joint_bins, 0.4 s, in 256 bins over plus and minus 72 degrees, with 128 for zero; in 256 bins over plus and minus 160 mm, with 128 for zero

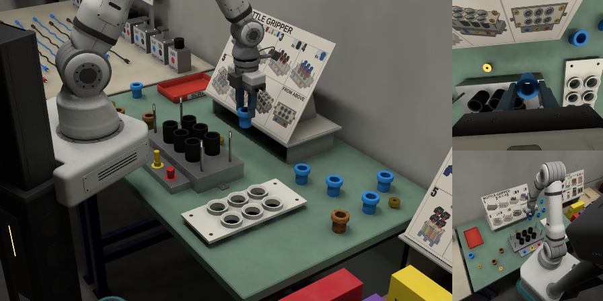R joints 31 26 126 -1 28 -12, 418 -218 996, 0 0 -100, -33 -94 0, 42. Torso joints 613. Base. Camera -820 -1070 1731, 70 52 -50, 60 -80 1

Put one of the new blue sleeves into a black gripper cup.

106 118 143 128 123 150 74 128 128 128 128
